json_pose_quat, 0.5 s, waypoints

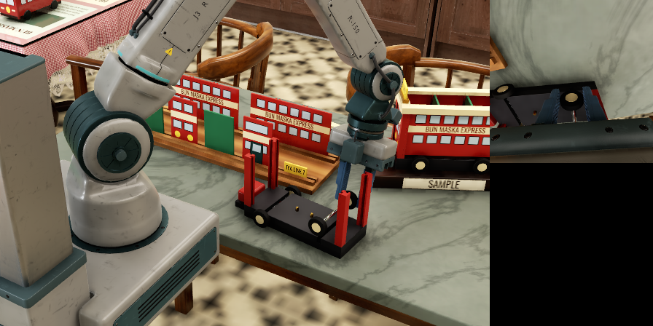R 376 -278 58, -22 3 -98, -14 -99 0, 34. Base. Camera -647 -651 774, 74 43 -52, 51 -86 1
{"arm": {"position": [0.376, -0.278, 0.058], "rotation": [0.007, -0.991, 0.069, 0.111], "gripper": 0.034}, "base": [0.000, 0.000, 0.000]}

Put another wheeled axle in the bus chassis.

{"arm": {"position": [0.375, -0.277, 0.026], "rotation": [0.007, -0.991, 0.069, 0.112], "gripper": 0.028}}
